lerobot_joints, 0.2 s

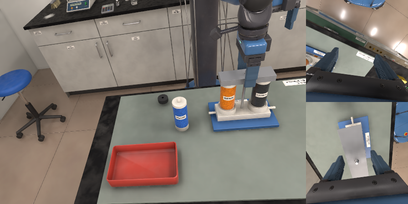R joints 0 46 51 0 -96 -73, 687 -218 180, 0 0 -100, -96 29 0, 70. L joints -27 26 89 0 -115 27, 519 -12 196, 0 0 -100, 0 100 0, 94. Torso joints 816. Camera 1149 -540 594, -74 7 -67, 24 96 -17
{"right_j1.pos": 0.2, "right_j2.pos": 45.9, "right_j3.pos": 50.7, "right_j4.pos": 0.0, "right_j5.pos": -96.4, "right_j6.pos": -73.4, "right_grip.pos": 75, "left_j1.pos": -27.5, "left_j2.pos": 25.7, "left_j3.pos": 89.3, "left_j4.pos": 0.0, "left_j5.pos": -115.0, "left_j6.pos": 27.5, "left_grip.pos": 100, "t1.pos": 816.1}

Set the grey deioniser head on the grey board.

{"right_j1.pos": 0.2, "right_j2.pos": 46.0, "right_j3.pos": 50.4, "right_j4.pos": 0.0, "right_j5.pos": -96.3, "right_j6.pos": -73.9, "right_grip.pos": 32, "left_j1.pos": -27.5, "left_j2.pos": 25.7, "left_j3.pos": 89.3, "left_j4.pos": 0.0, "left_j5.pos": -115.0, "left_j6.pos": 27.5, "left_grip.pos": 100, "t1.pos": 816.1}
